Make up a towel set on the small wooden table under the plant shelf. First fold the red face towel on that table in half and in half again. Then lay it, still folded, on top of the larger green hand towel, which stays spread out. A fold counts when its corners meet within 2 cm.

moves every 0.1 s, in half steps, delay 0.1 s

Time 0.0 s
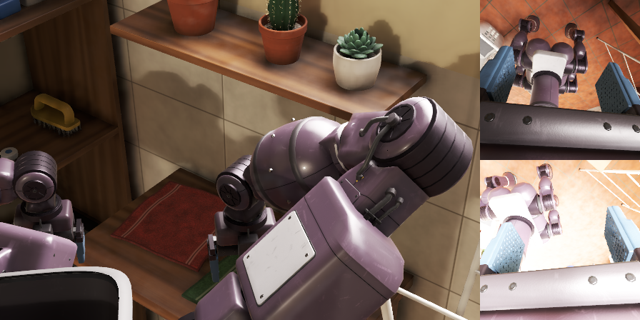C535 R498729495499600500599501513094e552634447 L411742518500600500599500511094e327694495

hold
R500494500 L500494500
R501482498502500501500e506492494 L500482500502500501500e503496490
R501468498e504476489 L501464498e504486482
R501454496e495458488 L501450496e505474477
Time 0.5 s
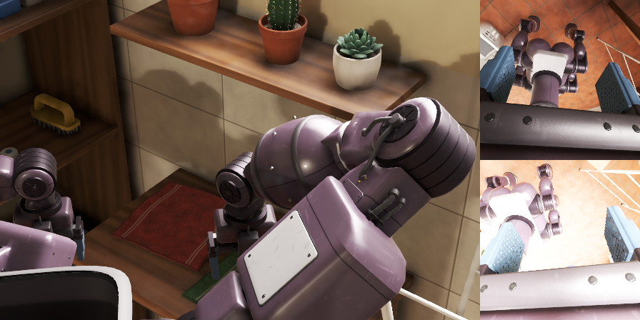C535 R498726495499600501599501513094e552634446 L411740518500600501599500511094e327694494

R501446496e494452487 L499446496500500500500e507468477
R499446502e492448487 L499448502e507464477
R500454500500500500500e488448492 L499454502e507464479
R500458500e487448496 L500460500e506466481
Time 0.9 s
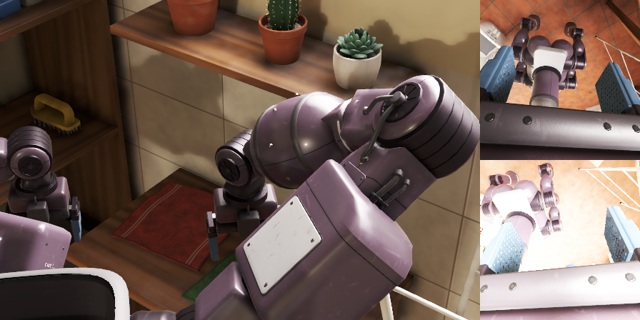C535 R498715495499600501599501513094e552625443 L411728517500600501599500511094e329687490

R500458500e488448498 L500460500e506466483
R499460502e487448500 L500462500e507466485
R499460502e489450501 L500460500e506466487
R500458500498500499500e491452501 L499460502e506466489
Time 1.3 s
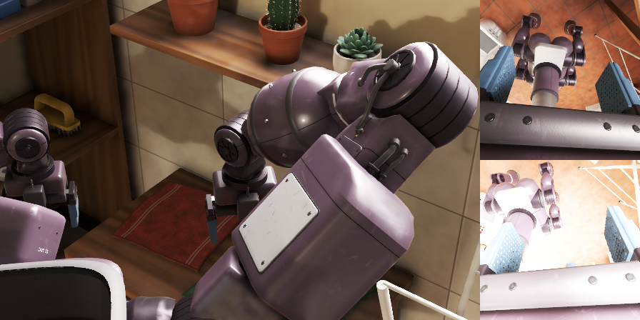C535 R498707495499600501599501513094e549614442 L411720517500600501599500511094e330680486

R501456503e494454500 L499458502498500499500e505468491
R501460503e496456501 L499460502e504470493
R500462500e497458501 L500462500e504474493
R500462500e499458504 L500464500e504476495
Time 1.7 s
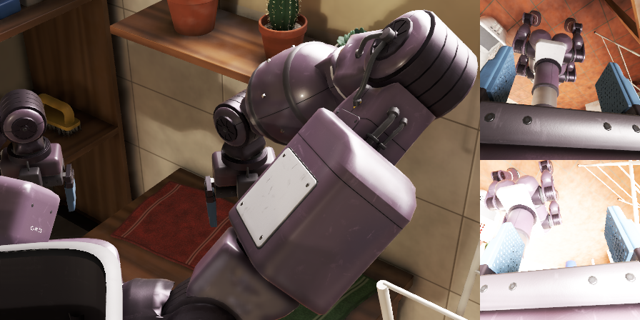C535 R498698495499600500599501513094e547604442 L411711518500600500599500511094e331673484

R500466500e498458508 L500468500e504478495
R499478502e497468510 L500478500e503490497
R499490502 Le504500499
R500498500
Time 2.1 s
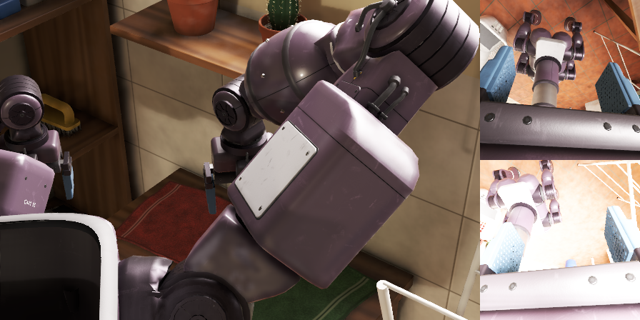C535 R498692495499600500599501513094e547596444 L411706518500600500599500511094e332669483

hold
hold
hold
hold
hold
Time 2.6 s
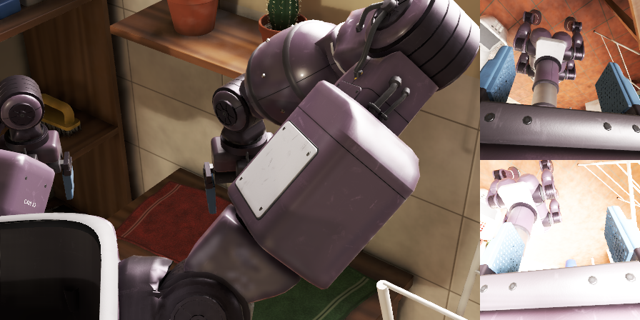C535 R498692495499600500599501512094e547596443 L411706518500600500599500511094e332669483

R504498501
R506496500
R510496501501502498500
R513496500e500494494
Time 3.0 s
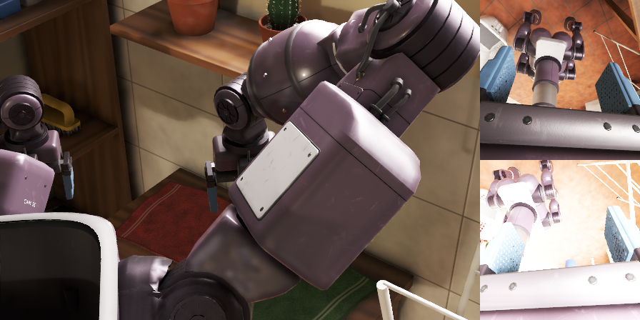C535 R499692495499600501599501512094e548596443 L411706518500600500599500511094e332669483

R515494500501502496500e501492490
R517492499503502497500e504494487
R520492498503504497500e507496483
R523492499503504497500e506496481
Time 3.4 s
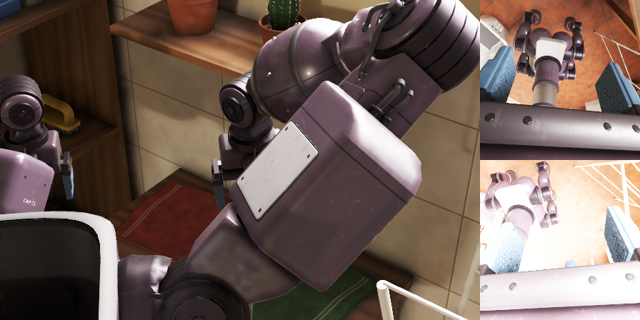C535 R502691495501600502599498511094e548595441 L411706518500600500599500511094e332669483

R525490500503504497500e507496479
R528488498503504497500e509496478
R528488497503504497500e509496478
R531490495504504495500e510498476
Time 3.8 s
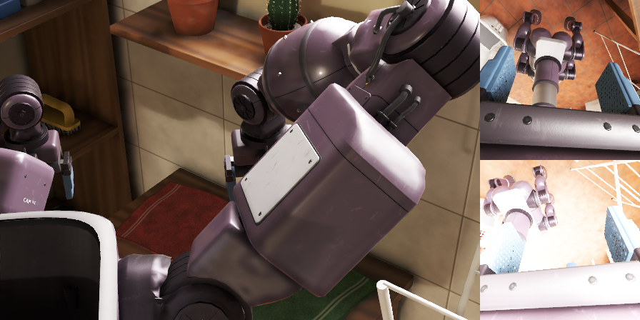C535 R507688495504600504600496508094e550595436 L411706518500600500599500511094e332669483

R531490495504504495500e510500474
R533490496503506497500e513502473
R533490494503506497500e513502473
R534490492501506496500e514504471
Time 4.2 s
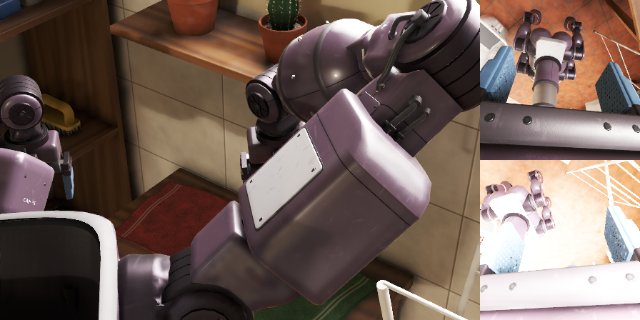C535 R514686494506600507600494504094e553595431 L411706518500600500599500511094e332669483

R532492491501506496500e516506471
R532494491503506499500
R532494491503504499500
R531496489503504499500e516510471
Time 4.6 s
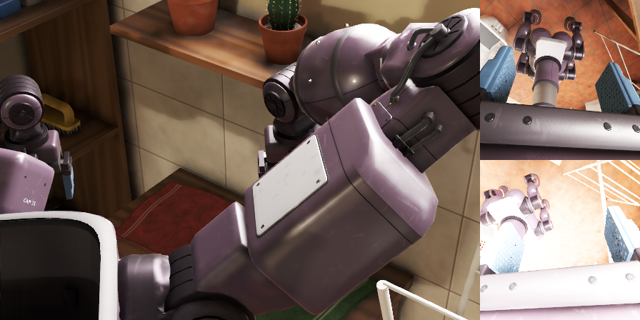C535 R521685492508599508600492500094e556596425 L411706518500600500599500511094e332669483

R529498488503506499500e517514472
R527500488e519518473
R525502487500504500500e521520475
R523504488e520522477
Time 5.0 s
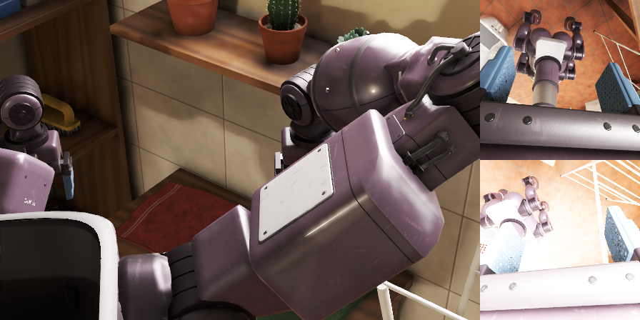C535 R526684490509599509600492497094e560599419 L411706518500600500599500511094e332669483

R520506490500502500500e519522479
R516508488500502500500e519524481
R514508490499502502500e520526483
R511510491e521528486
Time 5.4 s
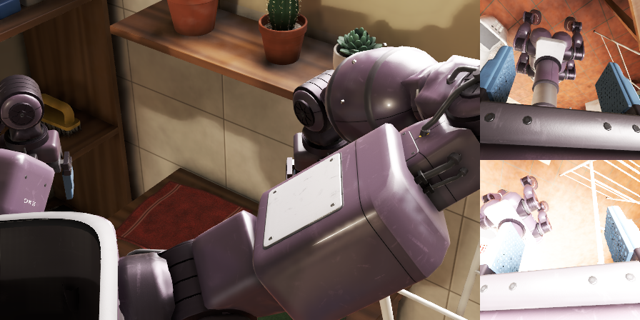C535 R530686487508599509600492495094e564603414 L411706518500600500599500511094e332669483

R507512490499500502500e519528487
R503514490499498502500e518528491
R502514492497498503500e517528493
R500514494497498503500e518528497
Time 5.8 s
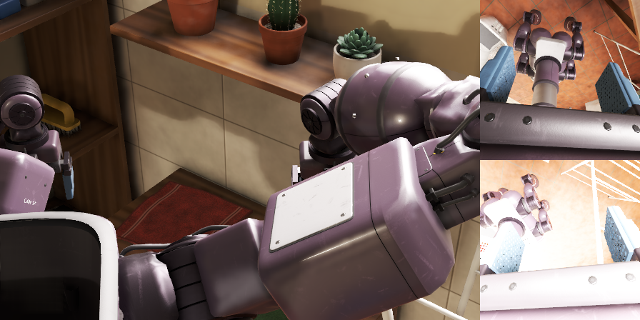C535 R532688486506599509600494496094e568609412 L411706518500600500599500511094e332669483

R497516495497496501500e514526502
R493514496497494501500e514526502
R491516495497494501500e513528504
R491514495497494501500e513526504
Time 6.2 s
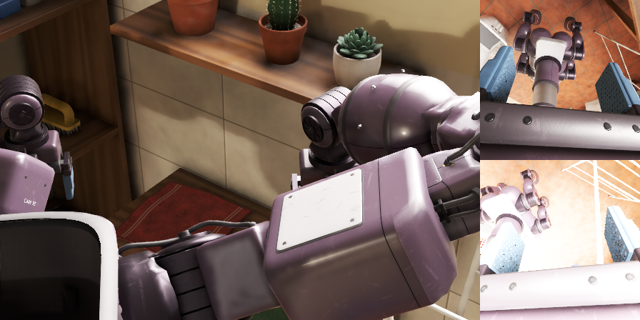C535 R531691484505600507600495499094e571614412 L411706518500600500599500511094e332669483

R490514497497494501500e510524507
R488512498497494501500e510522509
R488512498497492501500e507520511
R488510498498492499500e507518511
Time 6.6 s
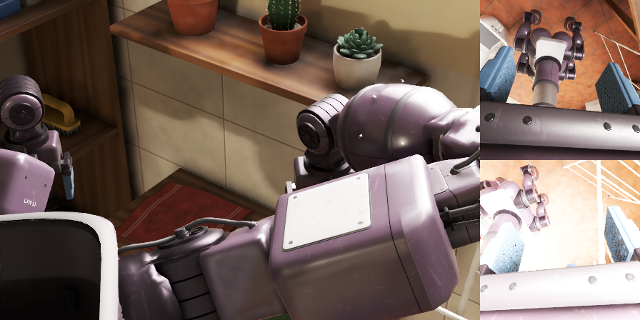C535 R529694484503600505600496503094e573620413 L411706518500600500599500511094e332669483

R488512498496492499500e506516514
R485510500496492499500e505514516
R485508500496492499500e506512514
R487506500499492497500e504510514
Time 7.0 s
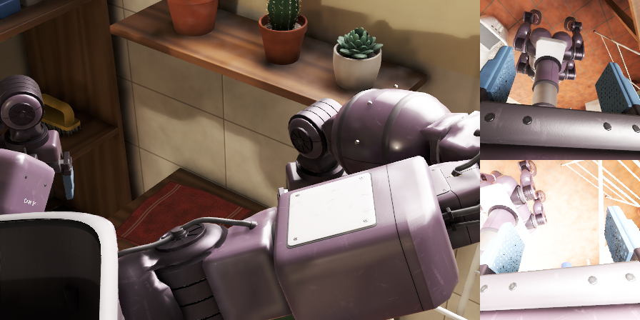C535 R526696484504600503599496509094e574623416 L411706518500600500599500511094e332669483

R488506498499492497500e502508513
R488506498499492497500e500506515
R490506499497492497500e502506513
R491504501499492497500
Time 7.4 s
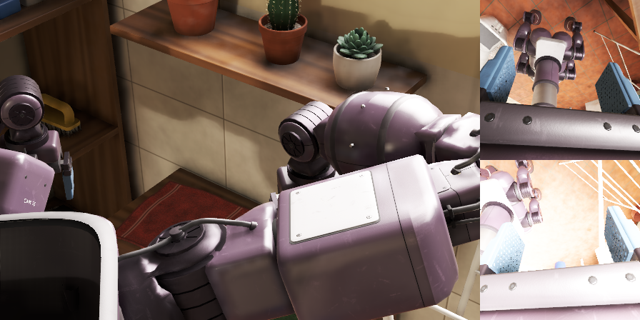C535 R524697483506600502599494515094e575625419 L411706518500600500599500511094e332669483

R491502501499494497500
R492502499499494497500
R492502499499494497500
R494502500499494497500
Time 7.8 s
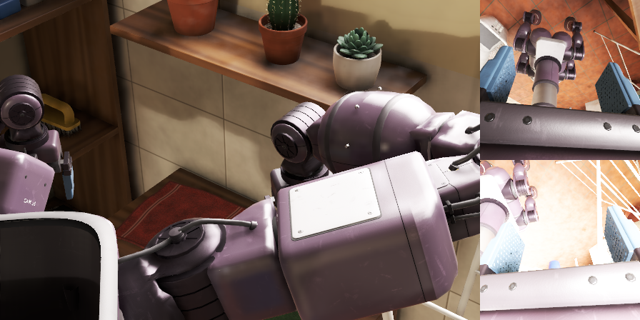C535 R522698483507600502598492520094e575625422 L411706518500600500599500511094e332669483

R494500498499496497500
R496500499499496497500
R496500499499496497500
hold
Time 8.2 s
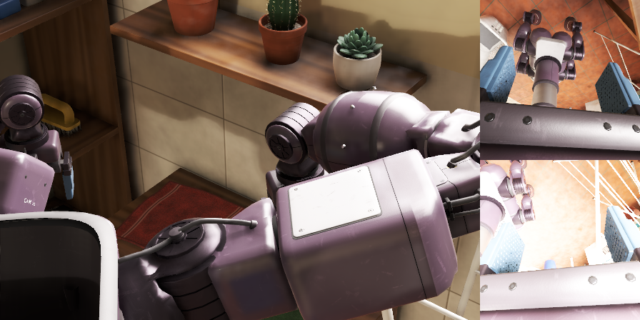C535 R521698483509600501597491523094e574625423 L411706518500600500599500511094e332669483

R497500501501498498500
R497500501501498498500
hold
hold
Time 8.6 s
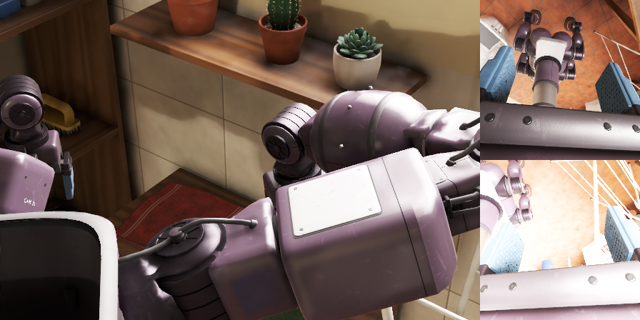C535 R520698483510599501596490525094e574626425 L411706518500600500599500511094e332669483

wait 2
R499502502
R498502508499500502500
R494502513497500501500
R491504520497500501500
R488504525497498501500
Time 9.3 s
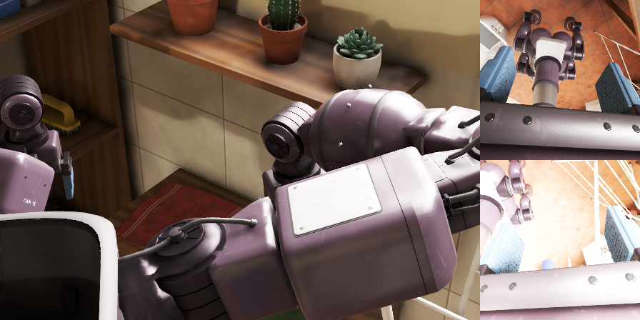C535 R520698485510600500596490525094e574626426 L411706518500600500599500511094e332669483

R483506532497498503500
R480506538497500503500
R477508545495500503500
R473508550495500503500e479498565
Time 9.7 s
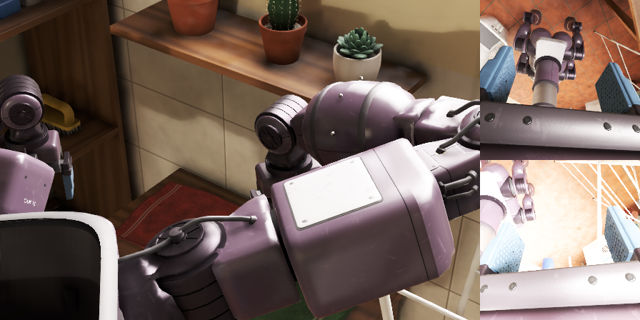C535 R517699491508600498596493526094e573627435 L411706518500600500599500511094e332669483

R468508555495500503500e474494569
R463506557496500501500e470496572
R458506558e465500575
R454506563496498501500e458496579
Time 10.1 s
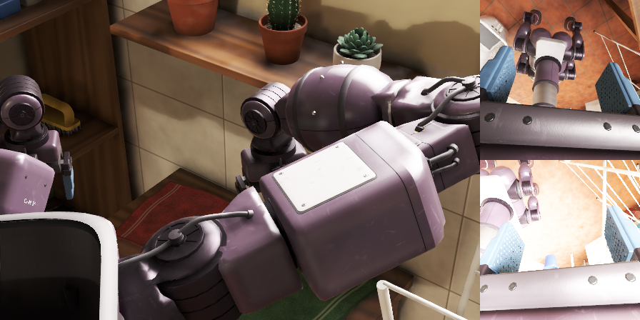C535 R510701502507600494596495526094e567627449 L411706518500600500599500511094e332669483

R449504566496498499500e451492579
R445504566e443492580
R441502565499500497500e438490577
R437502564497500497500e432486575
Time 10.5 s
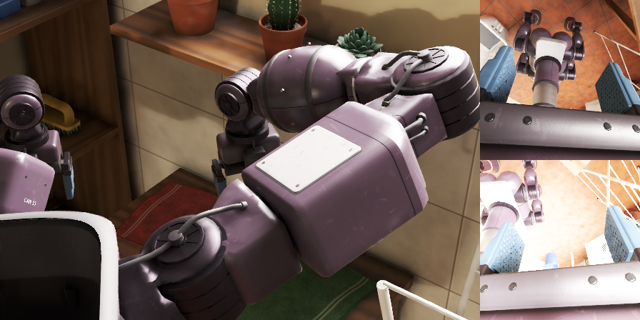C535 R500702515507599492596495527094e558625465 L411706518500600500599500511094e332669483

R434500563499500496500e424486572
R431496564500500494500e422486567
R430494561502500494500e417484562
R428492559504500495500e413480556
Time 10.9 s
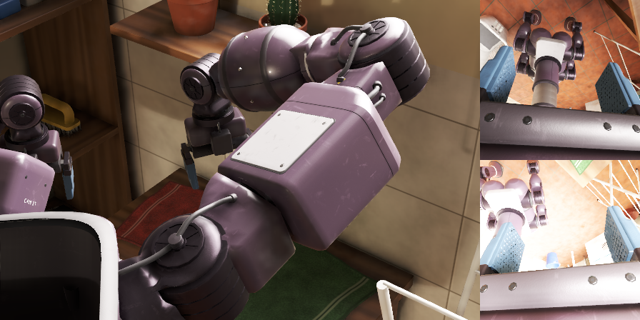C535 R486702528511599490596492527094e542623480 L411706518500600500599500511094e332669483

R426492554504498493500e411480549
R427490550504498493500e411482543
R428488546506500494500e413484535
R430486542508500494500e416482527
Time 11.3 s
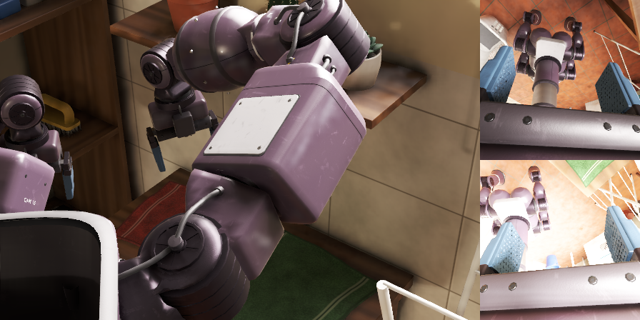C535 R471701539515599492595488527094e524619491 L411706518500600500599500511094e332669483

R431484537509500492500e417484524
R435484534508498494500e420484519
R440484531508498494500e426486514
R445486526508500496500e434490510
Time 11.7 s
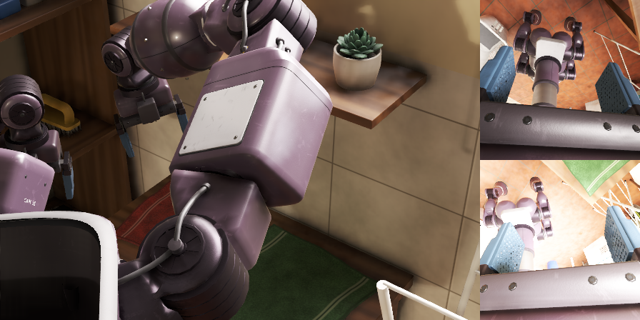C535 R457697547520598497595482527094e507616496 L411706518500600500599500511094e332669483

R449486521508500496500e439490506
R455488517506498496500e446492504
R462488515505498497500e455492502
R469490513505500497500e464494501
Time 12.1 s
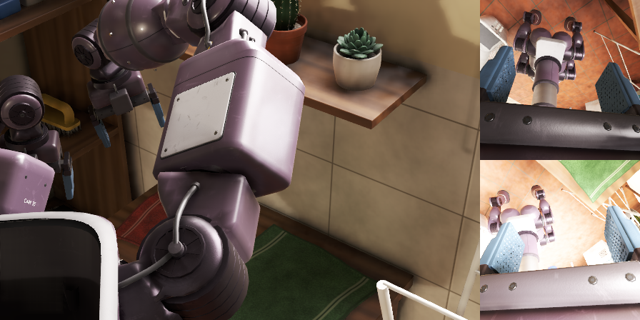C535 R446695552523597502594477526094e494614497 L411706518500600500599500511094e332669483

R479494508504500499500e473496500
R484496505
hold
hold
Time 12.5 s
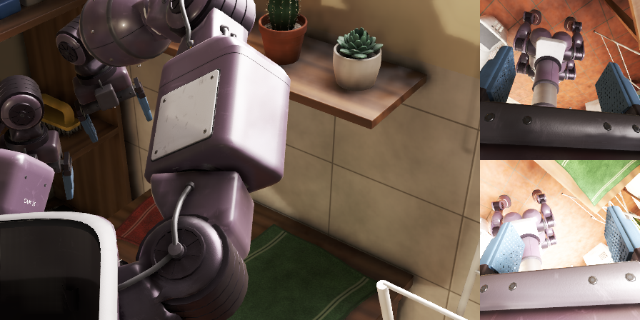C535 R441693554524597504594476526094e488613497 L411706518500600500599500511094e332669483

R500500500
hold
R500500500501500498500
R500502500 L500502500
R500506500e511518506 L500508500
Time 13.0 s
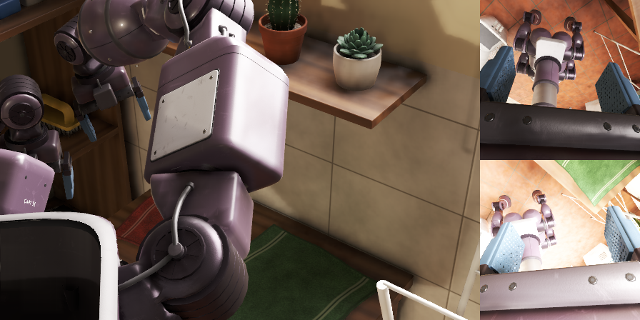C535 R441693554524597505593475526094e488613497 L411706518500600500599500511094e332669483

R500516500e524540510 L500516500e503524499
R502528501e526556510 L500526500e503540499
R502538501e524564510 L500536500e504548501
R500546500e522570511 L500546500e502554501
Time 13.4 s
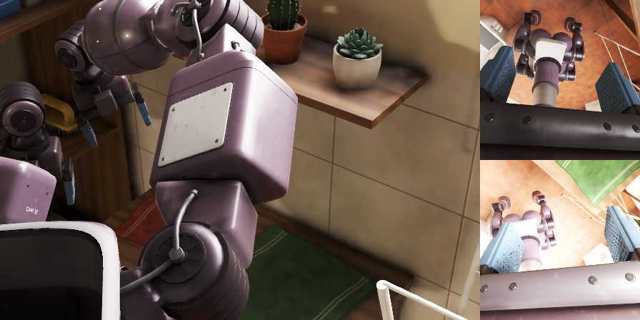C535 R441697554524597505593475526094e491620499 L411710518500600500599500511094e332674483

R498554499e521574513 L500552500498500499500e502558501
R499554502e517570514 L499552502e501556503
R499550502e515564513 L499546502e500552506
R499546502e515562513 L500546500e499556508
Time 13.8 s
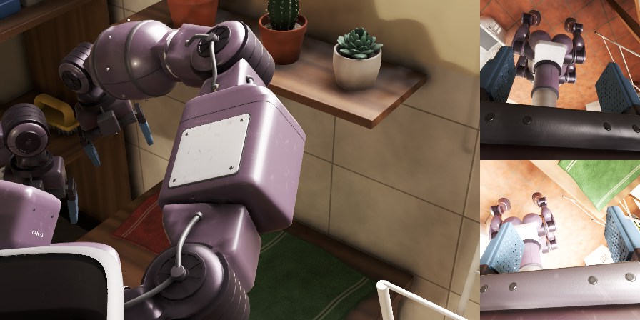C535 R441708554524597505593475526094e495634502 L411720518500600499599500511094e332685483

R500548500498500499500e514562515 L500546500e499558510
R500550500e516562516 L499548502e498558512
R499550502e515562518 L499548502498500499500e498558514
R500550500497500501500e517564520 L500550500e498562514
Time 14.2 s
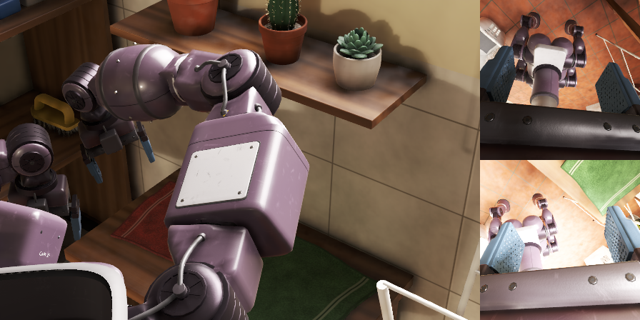C535 R441718554525597504593475526094e498647505 L411730518500600499599500511094e332697485

R500546500e517560520 L500548500e499560516
R500548500e516560522 L500548500499500502500e498560518
R499548502e515560524 L500546500e498560520
R499550502e517562526 L499548502498500499500e498562520
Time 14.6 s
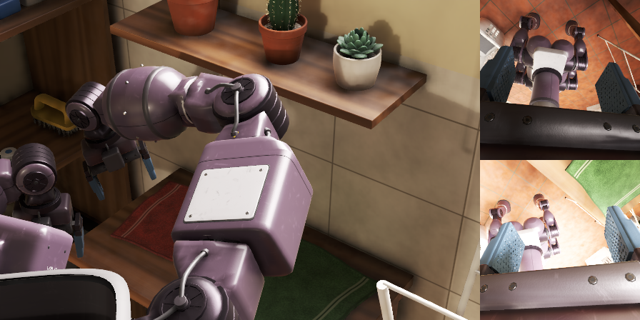C535 R441728554524597503593476526094e501660509 L411740518500600498599500511094e331709488

R499546502e515560526 L501546503e497560522
R500544500498500499500e517558526 L500544500e496560524
R500544500e516560528 L500544500e498562525
R500546500e515562530 L500544500e498564527
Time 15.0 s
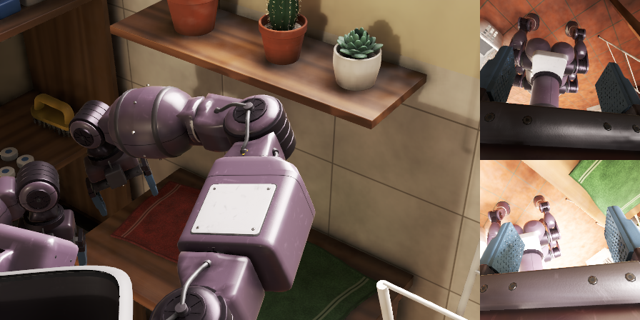C535 R441737554524597502593476527094e505672514 L411749518501600498599500511094e331722493

R500546500e517564531 L500546500e500566527
R499544502e517564531 L500542500e501564530
R498544499e517566533 L500542500e501566530
R500544500e517568533 L500544500e503566530
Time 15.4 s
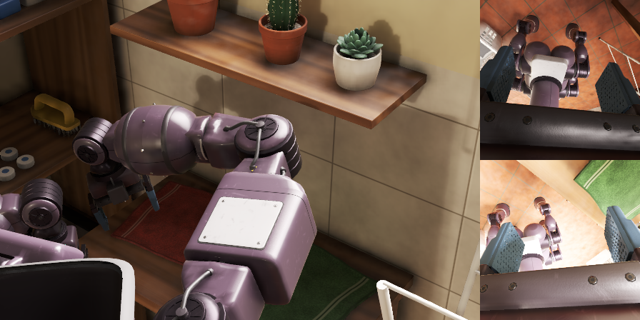C535 R441747555524597502593476526094e508685520 L411758518501600498599500511094e330735498

R500542500e517570533 L500546500e503568530
R500540500e515570532 L500542500e504566533
R499538497e514570534 L501538498e506566533
R500538500e514572534 L501538498e505562535
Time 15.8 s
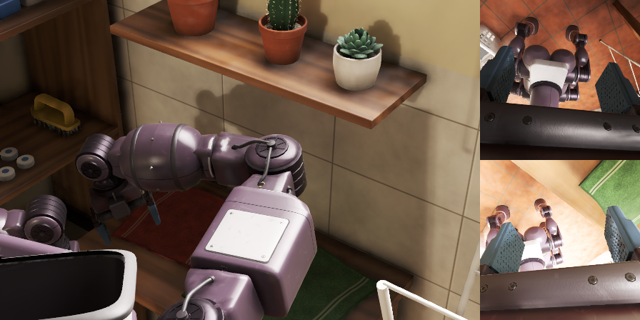C535 R441755554524597502593476526094e512699527 L411767518501600498599500511094e330749504

R500536500502500501500e512574533 L500536500502500501500e504554539
R500528500e512572533 L500530500e503546543
R501520498503500499500e509566530 L501522498502500501500e505536542
R501510498e504552520 L500512500e503520528
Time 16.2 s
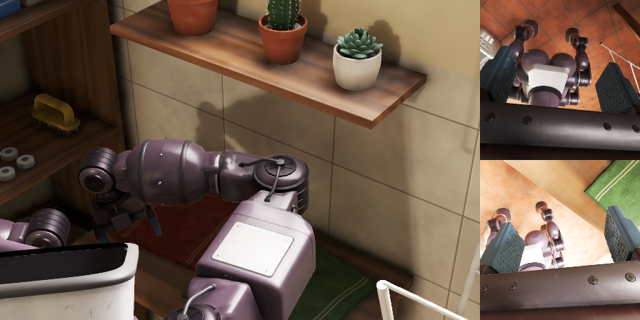C535 R441762554524597504593476526094e515714534 L411774518501600499599500511094e331761512

R499500497502500501500e501532509 L500502500502500501500e502504513
R499494496e502512501
hold
hold
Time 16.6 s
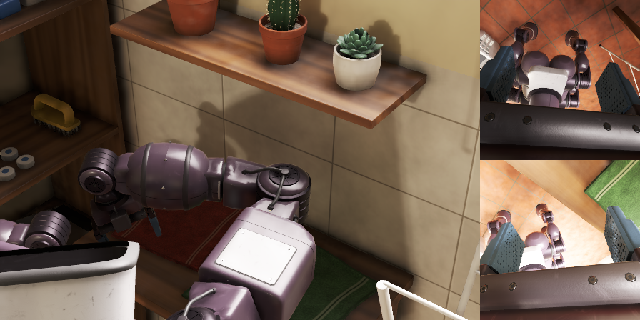C535 R441761553524597505594476526094e515721536 L411774517500600501599500512094e332763516

hold
R486512523501514504466e488488505 L501500498
R472522548503528509500e474490508
R456538578504544514500e457510516
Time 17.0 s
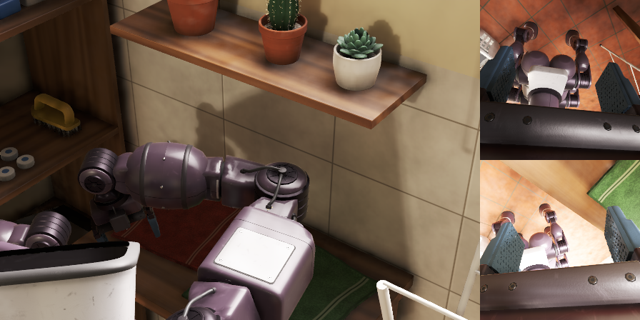C535 R439763557522597504595477520094e515721537 L411774517500600500599500512094e331763516

R447546594503554516500
R441548605505560518500
R441548605507560519500 L499500502
R446544596507556519500
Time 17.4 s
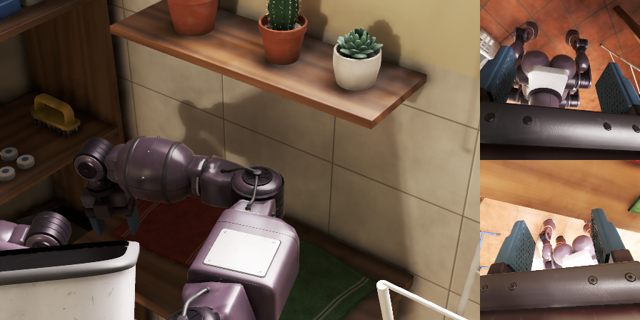C535 R428772576512599499598488482060e504725540 L411775518500600500599500512094e332763516

R454538584505548516500e440526510
R465530564505538512500e451516507
R475520545504526508500
R486512523503514505500
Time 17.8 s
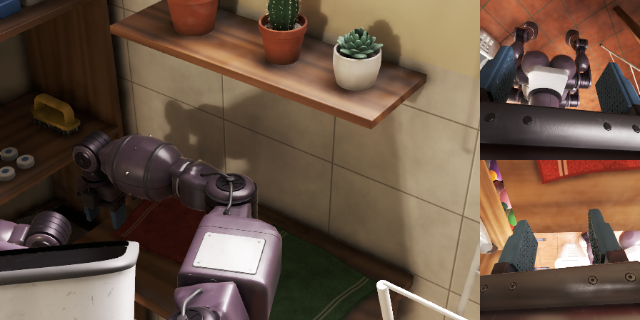C535 R420778591502600499588498452060e492731543 L411775518500600500599500512094e332763516

hold
hold
R500502500
R501506503500500500474
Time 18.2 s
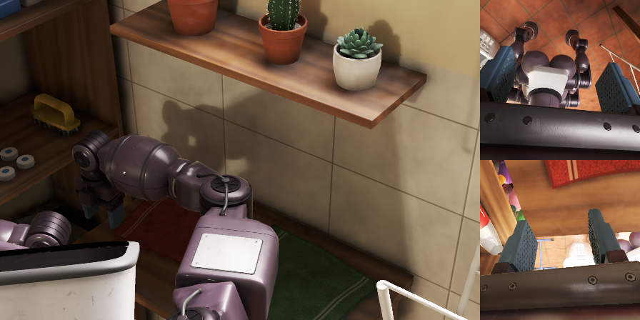C535 R419779593500600500586500449060e489732543 L411774518500600500599500512094e331763516

R508524513
R517544526
R522560535
R521560534
